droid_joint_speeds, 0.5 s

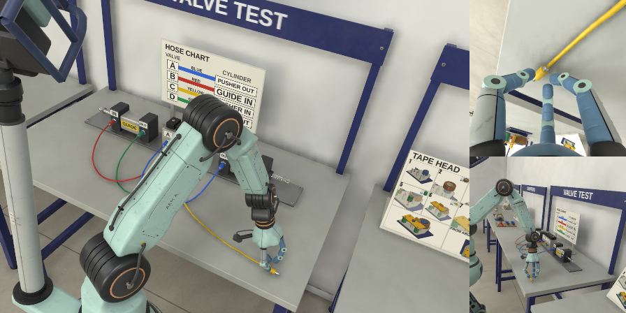R joints 23 30 118 -35 23 5, 383 -248 34, 1 -29 -96, 100 7 -2, 20, tips 0 -30 147, 10 6 147, -10 6 147. Torso joints 291. Base. Camera -432 -418 1032, 74 31 -60, 46 -88 11

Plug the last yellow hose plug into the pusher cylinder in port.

[0.00, 0.03, 0.00, -0.04, -0.02, 0.04, 0.86, 0.000, 0.000, 0.000, 0.000, 0.000, 0.000, 0.000, 0.000, 0.000, 0.000, 0.000, 0.000, 0.000]
